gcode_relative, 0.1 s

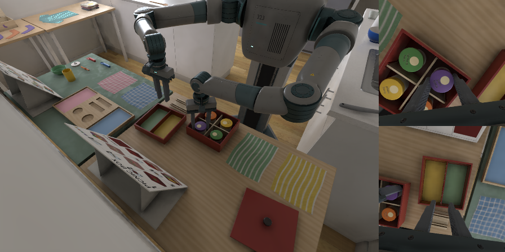R 561 -297 160, 0 0 -100, 8 -100 0, 35. L 529 -98 46, 0 0 -100, 70 -71 0, 58. Base. Camera 1027 232 722, -52 -42 -75, -60 80 -3

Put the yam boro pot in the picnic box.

T2 G91 G1 X0.0 Y-0.8 Z-2.7 A0.0 B0.0 C0.0 S53.4
